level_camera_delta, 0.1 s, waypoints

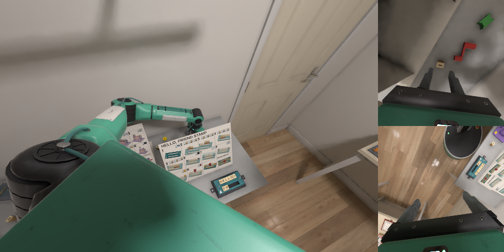R 528 327 36, 0 100 0, -88 0 48, 110. L 43 742 492, 0 100 0, -69 0 73, 40. Base. Head 29 52. Camera 821, 0 79 62, 100 0 0

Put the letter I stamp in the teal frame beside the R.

R500500500500500500500 L500510496500500500500 B501501500 E498500
